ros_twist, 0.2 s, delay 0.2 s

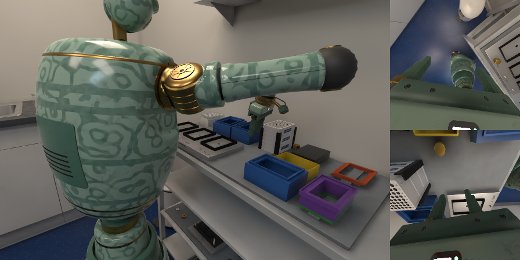R 428 -316 124, 7 21 -98, -98 18 -3, 45. L 380 345 219, 0 0 -100, 29 -96 0, 110. Base. Camera -361 -533 400, 80 50 -33, 53 -85 1

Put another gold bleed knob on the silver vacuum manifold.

right_twist: {linear: {x: -0.003, y: -0.167, z: -0.060}, angular: {x: 0.10, y: 0.02, z: -0.33}}
right_gripper: {position: 0.045}
left_twist: {linear: {x: 0.000, y: 0.000, z: 0.000}, angular: {x: 0.00, y: 0.00, z: 0.00}}
left_gripper: {position: 0.110}
cmd_vel: {linear: {x: 0.000, y: 0.000}, angular: {z: 0.00}}
